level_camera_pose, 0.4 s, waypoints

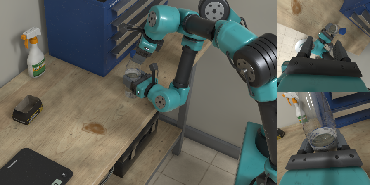R 32 1081 1352, -71 -2 70, 70 0 71, 59. L 53 869 1223, -33 90 28, 22 -22 95, 60. Camera 1172, 4 65 76, 100 -6 0
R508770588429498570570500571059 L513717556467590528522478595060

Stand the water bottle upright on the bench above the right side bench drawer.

R508771588429499570570499571076
